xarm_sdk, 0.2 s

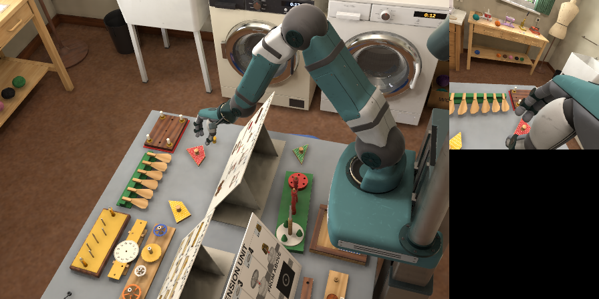R 582 -143 1110, 25 25 -94, 78 -62 4, 30, tips 15 24 124, 23 69 126, 6 69 126. Base. Camera 107 756 2218, 27 -59 -76, -95 -30 -10
arm.set_servo_cartesian([582.4, -143.1, 1109.8, 177.8, -20.6, 52.1])
arm.set_gripper_position(264)
arm.move_thumb(14.7, 24.5, 124.3)
arm.move_index(23.4, 69.1, 126.0)
arm.move_middle(6.4, 69.4, 125.5)
base.move(0.0, 0.0, 0.0)

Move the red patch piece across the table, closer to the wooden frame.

arm.set_servo_cartesian([603.5, -171.5, 1067.1, 177.6, -19.7, 50.8])
arm.move_thumb(14.8, 24.4, 124.3)
arm.move_index(23.4, 69.1, 125.9)
arm.move_middle(6.3, 69.5, 125.5)
base.move(0.1, 0.0, 0.0)
